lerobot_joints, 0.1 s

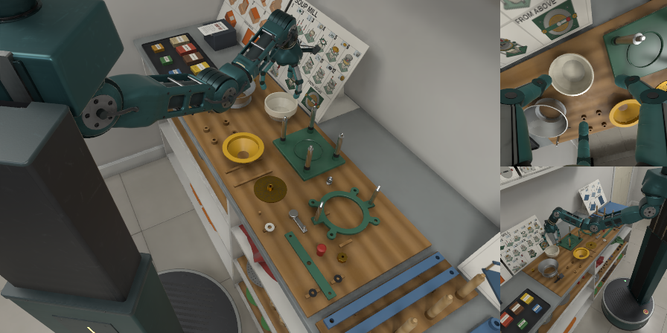R joints 32 57 55 10 -74 165, 616 -320 161, -2 0 -100, -96 29 2, 110, tips 0 -64 153, 54 31 153, -54 31 153. Torso joints 655. Base. Camera -348 -338 864, 65 8 -76, 13 -99 0
{"j1.pos": 32.5, "j2.pos": 56.6, "j3.pos": 54.8, "j4.pos": 10.1, "j5.pos": -74.0, "j6.pos": 164.7, "grip.pos": 74, "thumb_x.pos": 0.0, "thumb_y.pos": -63.7, "thumb_z.pos": 152.8, "index_x.pos": 54.4, "index_y.pos": 31.4, "index_z.pos": 153.2, "middle_x.pos": -54.4, "middle_y.pos": 31.4, "middle_z.pos": 153.1, "t1.pos": 655.0, "forward.pos": 0.0, "left.pos": 0.0, "turn_left.pos": 0.0}

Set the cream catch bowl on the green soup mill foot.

{"j1.pos": 31.0, "j2.pos": 60.8, "j3.pos": 45.8, "j4.pos": 9.8, "j5.pos": -67.9, "j6.pos": 165.2, "grip.pos": 93, "thumb_x.pos": 0.0, "thumb_y.pos": -76.1, "thumb_z.pos": 152.8, "index_x.pos": 68.4, "index_y.pos": 39.4, "index_z.pos": 152.2, "middle_x.pos": -68.4, "middle_y.pos": 39.4, "middle_z.pos": 152.1, "t1.pos": 655.0, "forward.pos": 0.0, "left.pos": 0.0, "turn_left.pos": 0.0}
